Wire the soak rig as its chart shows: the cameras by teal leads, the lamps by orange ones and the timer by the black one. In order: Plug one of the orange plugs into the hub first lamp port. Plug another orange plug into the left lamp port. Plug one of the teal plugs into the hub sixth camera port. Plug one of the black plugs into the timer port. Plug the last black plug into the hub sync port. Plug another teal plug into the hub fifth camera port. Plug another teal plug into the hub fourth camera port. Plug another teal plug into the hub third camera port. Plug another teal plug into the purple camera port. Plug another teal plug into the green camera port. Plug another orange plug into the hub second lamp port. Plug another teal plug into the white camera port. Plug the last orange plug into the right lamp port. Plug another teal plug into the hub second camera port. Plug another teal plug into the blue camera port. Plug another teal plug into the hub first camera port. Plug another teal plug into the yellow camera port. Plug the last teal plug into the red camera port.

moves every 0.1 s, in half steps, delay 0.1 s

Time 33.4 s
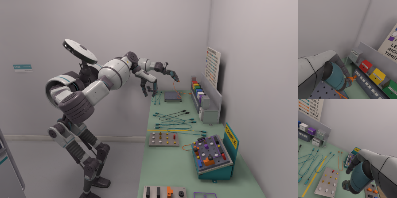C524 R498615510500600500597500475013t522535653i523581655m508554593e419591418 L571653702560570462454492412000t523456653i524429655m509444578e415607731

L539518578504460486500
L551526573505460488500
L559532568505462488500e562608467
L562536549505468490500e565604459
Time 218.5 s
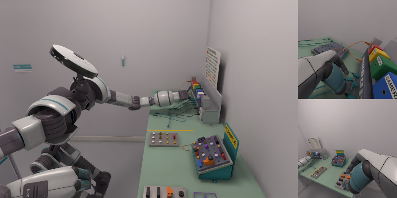C524 R450603332504571570599487508013t522534653i523581655m508554593e320607319 L595690654569560540553496415012t521464653i523418655m509445593e460675607

hold
hold
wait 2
L499500498t500497500i500502500
L500500497t500496500i500503500
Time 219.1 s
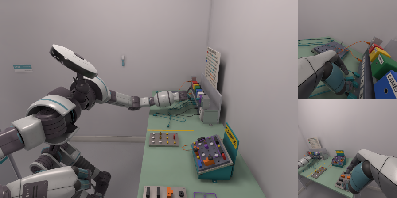C524 R450603332504571570599487508013t522534653i523581655m508554593e320607319 L595690654569560540553496415012t521464653i523418655m509445593e460675607

hold
Lt500497500i500503500
Lt500497500i500503500
Li500503500
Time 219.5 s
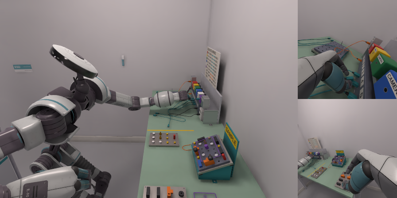C524 R450604332504571570599487508013t522534653i523581655m508554593e320607319 L595690654569560540553496415006t522460653i523421655m509445593e460676607

Lt499497500i500503500
Lt499497500i500503500
Lt500497500i501503500
Lt500501500i500504500
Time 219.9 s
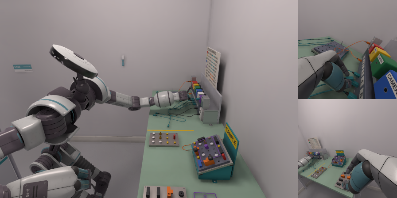C524 R450603332504571570599487508013t522534653i523581655m508554593e320607319 L595690654569560540553496415001t521457653i524425655m509445593e460676607

Lt500498499i500502499
L500500500t501493498i501507498m500500497
Lt502487496i502510496m500501496
Li502511497
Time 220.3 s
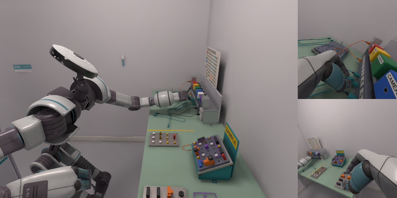C524 R450603332504571570599487508013t522534653i523581655m508554593e320607319 L595690654569560540553496415000t521457653i524427655m509445591e460676607

Lm500500496
L493498495t501488497i501511497m500500496e492494509
L479494489m500500496e479498516
L459488480t502488496i502512496m500500496
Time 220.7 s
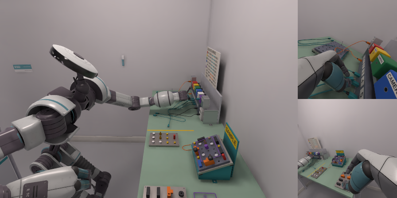C524 R450603332504571570599487508013t522534653i523581655m508554593e320607319 L594690653569560540553496415000t521456653i524427655m509446586e459675607

L442484471t502487496m500500496
L446466475500502500500m500500496
L467440487501504502500e475482530
L480416504501508502500m500499497e482464537
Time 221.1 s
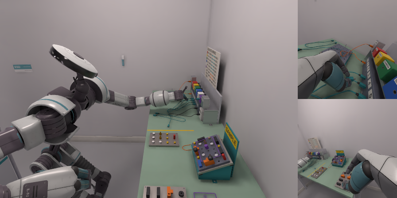C524 R450603332504571570599487508013t522534653i523581655m508554593e320607319 L584685648570560540552496415000t521456653i525427655m509446581e451676612

L477404513501516502500e467454550
L465408523501524502500e442448564
L457414530501532502500e420440573
L457428533501536502500e410434574
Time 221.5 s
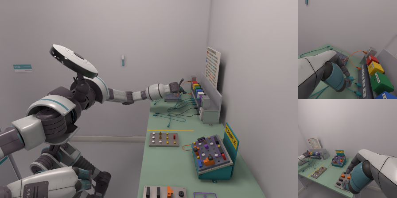C524 R450604332504571570599487508013t522534653i523581655m508554593e320607319 L579667651573560532542498409000t521456653i525427655m509445579e444668622

L462442533503538503500e409432567
L475456530501538504500e423436555
L494468529501538507500e444446539
L522486526499536508500e474458522
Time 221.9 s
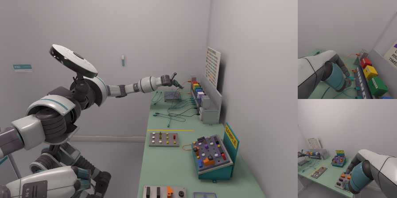C524 R449603332504571570599487508013t522534653i523581655m508554593e320607320 L572657656578562513517499401000t521456653i525427655m509445579e427655635

L554506522501532507500e514470507
L571520514500524506500t503488496m500499499e539488493
L569528509500514503500e551510482
L555524502500508500500e545520479
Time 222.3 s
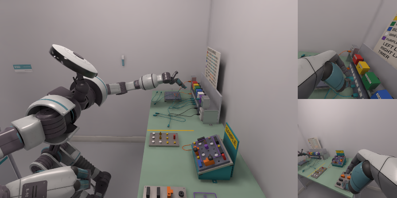C524 R449603332504571570599487508013t522534653i523581655m508554593e320607319 L581658659575566499498500400000t521456653i525427655m509445579e427649637

L537520500e534520481
L523508501
L508504501
hold
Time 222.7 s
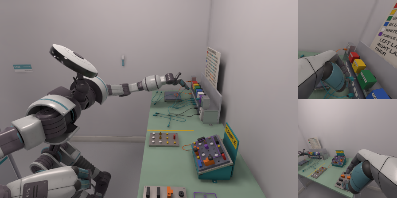C524 R450603332504571570599487508013t522534653i523581655m508554593e320607319 L590661660575566496495500400000t521456653i525428655m509444578e435652633

hold
hold
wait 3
L511500498501496504500
L522500494501492507500
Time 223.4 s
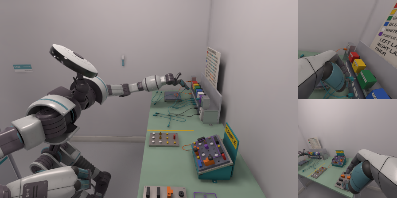C524 R450603332504571570599487508013t522534653i523581655m508554593e320607319 L590661659575566496495500400000t521456653i525428655m509444578e435652633

L532500491501490510500
L532500491501490510500
L529498493501492507500
L520498496t504487496i501511496
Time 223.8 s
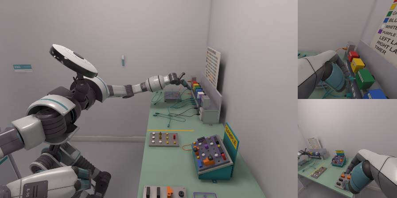C524 R450604332504571570599487508013t522534653i523581655m508554593e320607319 L595662658571570501501500400000t521456653i525428655m509444578e445655628

L510500499
hold
hold
hold
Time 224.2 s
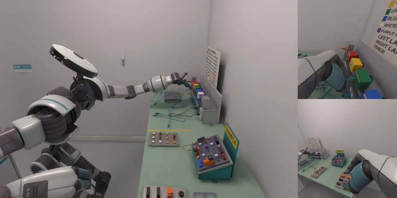C524 R450603332504571570599487508013t522534653i523581655m508554593e320607319 L598661658570571502502500400000t522456653i524428654m509444578e449655626

hold
hold
hold
L503500500500500506500
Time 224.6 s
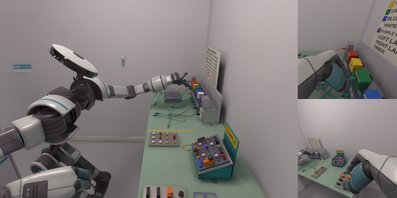C524 R450604332504571570599487508013t522534653i523581655m508554593e320607319 L598662658570571502502501400000t523456653i524428654m509444578e449655626

L506502498501502510500
L507504499
L507508502501500504500
L507506505
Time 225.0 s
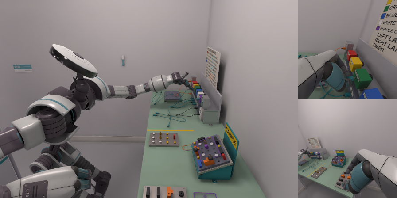C524 R450604332504571570599487508013t522534653i523581655m508554593e320607319 L598662658567574502501501400000t523456653i524428654m509444578e451655625

L507506502t501487496
L506504500
L504500499
L503498500t500489496i502511496
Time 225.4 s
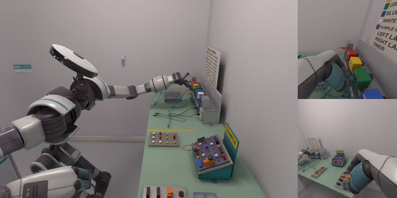C524 R450603332504571570599487508013t522534653i523581655m508554593e320607319 L600663658566575502502501400000t522454652i524429654m509444578e453655624

Lt500494498
Lt499506502i499494502m500502515
Lt499503503i499497503
Lt499502502
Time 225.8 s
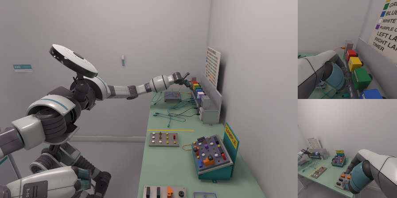C524 R450603332504571570599487508013t522534653i523581655m508554593e320607319 L600663658566575502502501400000t522450651i525433653m509445581e453655623

Lt499498501i500502501
L497500500t500504500i500498500
L493500501t500508500i499493499
L484500500t500512500i499489500
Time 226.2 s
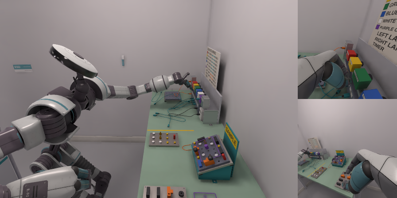C524 R450604332504571570599487508013t522534653i523581655m508554593e320607319 L600663658566575502502501400000t521452653i524431655m509446593e453655623

L477500501t500510500i499490500e475490520
L463502498499498498500
L438504488496488498500
L420512472495476497500
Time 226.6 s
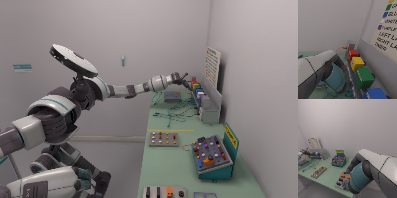C524 R450604332504571570599487508013t522534653i523581655m508554593e320607319 L595663658567574503503501400011t521464653i523419655m509446593e448654627

L413526459493468495500
L422540451492464494500e466526503
L439550452493462495500e489536488
L456552456495460497500e513546472
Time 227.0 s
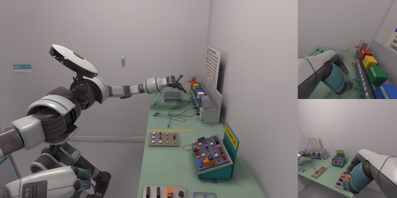C524 R449603332504571570599487508013t522534653i523581655m508554593e320607319 L579667651569571513522496403012t521465653i523419655m509446593e437657630

L473552463497458497500e532552461
L484548469500458497500
L490546477503458500500
L495546483504460499500
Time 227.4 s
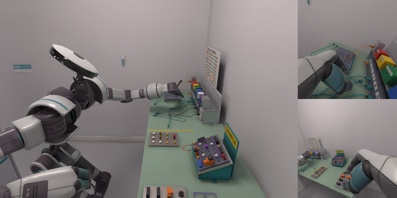C524 R450604332504571570599487508013t522534653i523581655m508554593e320607319 L572677644565569530548493412012t521465653i523419655m509446593e441666624

L498548486504466499500
L498546489504474502500
L498538494503482500500
L499528496503488500500
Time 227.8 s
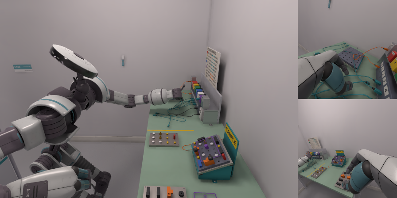C524 R450604332504571570599487508013t522534653i523581655m508554593e320607319 L570686642557568546567495426012t521465653i523419655m509446593e450674615

L499514498
hold
hold
hold
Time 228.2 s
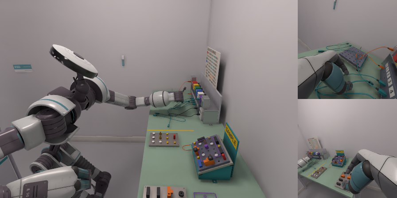C524 R450603332504571570599487508013t522534653i523581655m508554593e320607319 L570690642554568550571496429012t521465653i523419655m509446593e451676612

L519504518498502501500t500497500i500503500e511490501
L539508535t500498500i500502500e523484496
L549510547497504500500t500494499i500506499m500500499
L547514541499504498500t500499500i500502500m499500500
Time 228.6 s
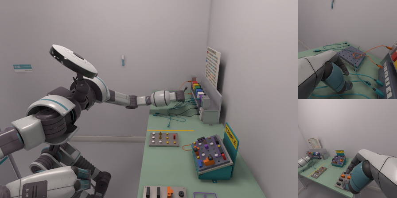C524 R449603332504571570599487508013t522534653i523581655m508554593e320607319 L575691646554568549570496429009t522463653i523421655m509446593e454674612

L529520527500504500500t500499500i500502500
L511524509t500495499i501506499m500500498
L500522500t500499500i500501500m501500500
L500518500t500498500i500502500
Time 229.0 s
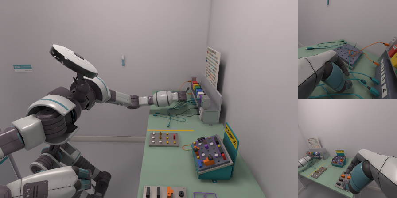C524 R450604332504571570599487508013t522534653i523581655m508554593e320607319 L580695651555569548569496427003t522459653i524426654m508446592e457674610

L500512500t500501501i500498501m500500501
Li500499500
hold
hold
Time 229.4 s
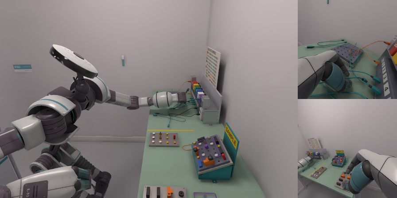C524 R450603332504571570599487508013t522534653i523581655m508554593e320607319 L580697651555568548568495427004t522460653i524424655m509446593e457675609

hold
Lt500496500i500503500
Lt500494500i500504500
Lt500494500
Lt500494500i501505500
Lt500495499
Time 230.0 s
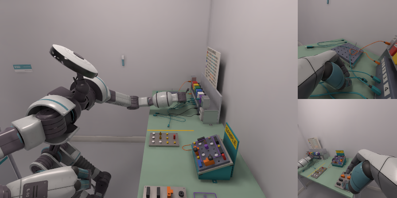C524 R450603332504571570599487508013t522534653i523581655m508554593e320607319 L580697651555568548568496427000t522454654i524428655m509446593e457675610

Lt500495499i501504500
Lt499495500i500505500
hold
Lt500496500i501505499
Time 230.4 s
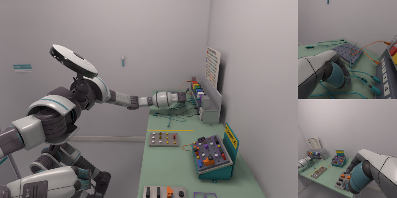C524 R450603332504571570599487508013t522534653i523581655m508554593e320607319 L580697651555568548568496427000t521450654i524432656m508446593e457675610

Lt500494499i501507498
Lt500495498i501506498
Lt501490497i502510497m500500497
Lt502485494i503516494m500501496
Lt502484494i503516494
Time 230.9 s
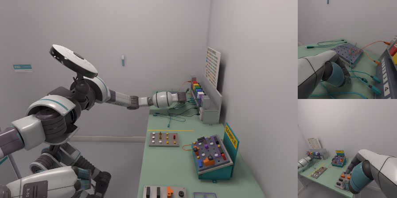C524 R450603332504571570599487508013t522534653i523581655m508554593e320607319 L580697651555568548568496427000t521449654i525433655m508446592e457675610

L501494502t501484494m500500496
L503482503m500500496
L504472505m500500496
L504468505m500500496
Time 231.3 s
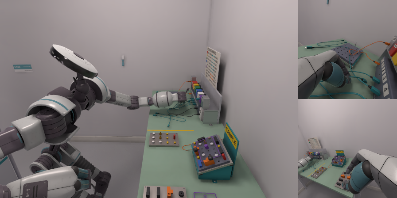C524 R450603332504571570599487508013t522534653i523581655m508554593e320607319 L580695651555568548568496427000t522449654i526434655m509446587e457674610

L505468503m500500496e505484506
L504468505m500500496e507482508
L504470505m500500497
L504470505m500499497
